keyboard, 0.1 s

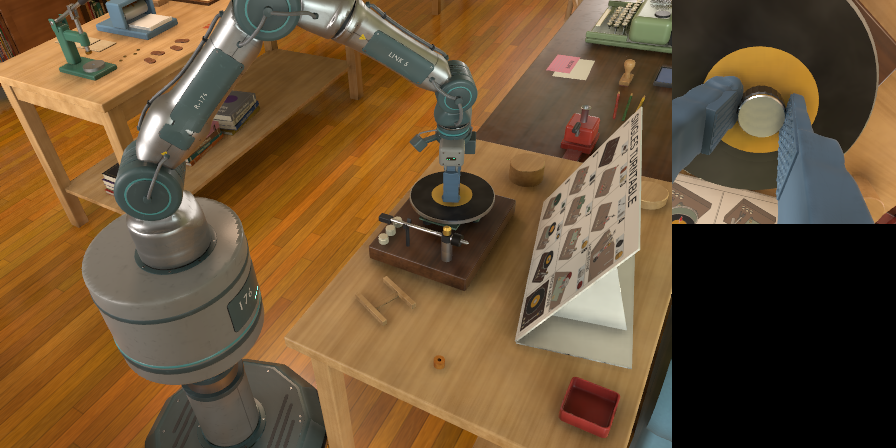R 171 772 1039, 2 99 11, 20 -12 97, 31. Base. Camera 876, -7 63 77, 99 10 0

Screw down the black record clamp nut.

> d3 s2 e13 x6
